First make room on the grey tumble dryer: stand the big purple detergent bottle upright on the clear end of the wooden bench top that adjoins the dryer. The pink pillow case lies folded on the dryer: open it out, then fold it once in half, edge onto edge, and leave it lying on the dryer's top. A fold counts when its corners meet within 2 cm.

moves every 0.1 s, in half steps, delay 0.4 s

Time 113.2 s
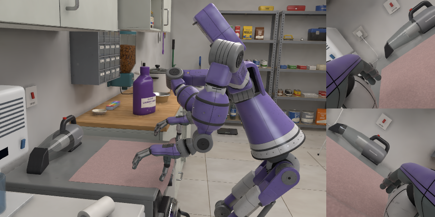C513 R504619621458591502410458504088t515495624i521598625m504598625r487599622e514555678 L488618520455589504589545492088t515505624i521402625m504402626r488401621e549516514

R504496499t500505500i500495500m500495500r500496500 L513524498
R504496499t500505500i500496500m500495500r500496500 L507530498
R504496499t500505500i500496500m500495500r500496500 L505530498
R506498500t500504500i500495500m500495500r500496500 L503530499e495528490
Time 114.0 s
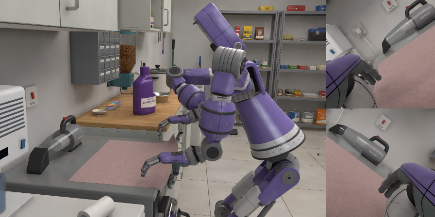C513 R506617621458591502410458504064t515508624i521587625m504586625r487589622e514553677 L496625519455589504589545493088t515505624i521402625m504402626r488401621e551521510

R506504500t499504500i500495500m500495500r500495500e501518503 L498512499
R506504500t499504500i500495500m500495500r500495500
R506502500t500504500i500495500m500495500r500495500
R504502499t500504500i500495500m500495500r500495500e502512501
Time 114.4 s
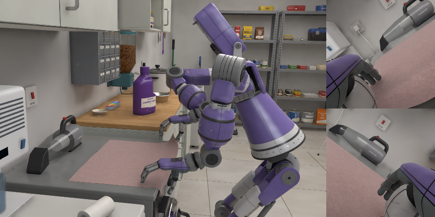C513 R507617621458591502410458504053t516512624i521580625m504580626r487583622e514553676 L495631519455589504589545492088t515505624i521402625m504402626r488401621e550527508

R506504500t500504500i500495500m500495500r500495500e501516503
R506504500t500504500i500495500m500494500r500494500e501510498
R506502500t500504500i500495500m500495500r500494500e501500492
R504502499t500505500i500495500m500494500r500494500e499492489
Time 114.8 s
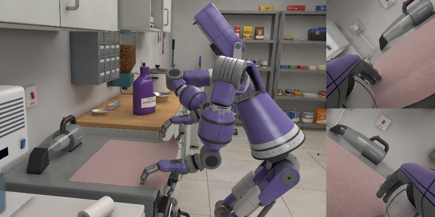C513 R509618621458591502410458504042t515517624i521574625m504573626r487577622e514556676 L495632519455589504589545492088t515505624i521402625m504401625r488401621e551529507

R504502499t500505500i500495500m500494500r500494500e500492487
R506504500t500505500i500494500m500494500r500494500e500492487
R506502500t500505500i500494500m500494500r500494500e500492487
R504502499t500505500i500494500m500494500r500494500e500492487 L500502500
